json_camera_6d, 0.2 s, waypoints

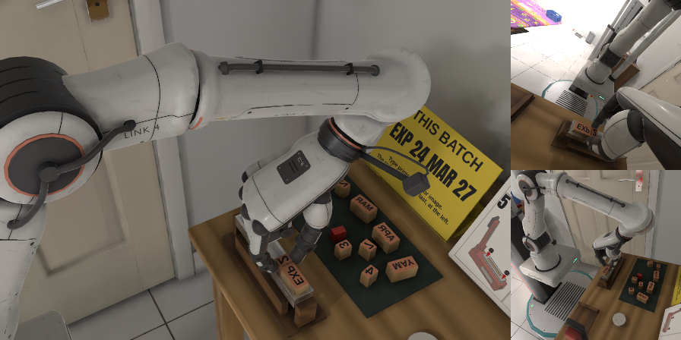R 41 129 837, 0 71 71, -94 24 -24, 6, tips 19 47 176, 22 84 177, 9 64 89, -15 61 79, -31 59 72. Base. Camera 1528, 0 -71 -71
{"arm": {"position": [0.041, 0.129, 0.837], "rotation": [0.342, 0.663, -0.666, -0.940, 0.241, -0.243], "gripper": 0.006, "thumb": [0.019, 0.047, 0.176], "index": [0.022, 0.084, 0.177], "middle": [0.009, 0.064, 0.089], "ring": [-0.015, 0.061, 0.079], "little": [-0.031, 0.059, 0.072]}, "base": [0.000, 0.000, 0.000]}

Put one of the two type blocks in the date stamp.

{"arm": {"position": [0.041, 0.129, 0.838], "rotation": [0.342, 0.663, -0.666, -0.940, 0.241, -0.243], "gripper": 0.000, "thumb": [0.020, 0.060, 0.172], "index": [0.024, 0.071, 0.173], "middle": [0.009, 0.063, 0.089], "ring": [-0.015, 0.062, 0.079], "little": [-0.030, 0.059, 0.072]}, "base": [0.000, 0.000, 0.000]}
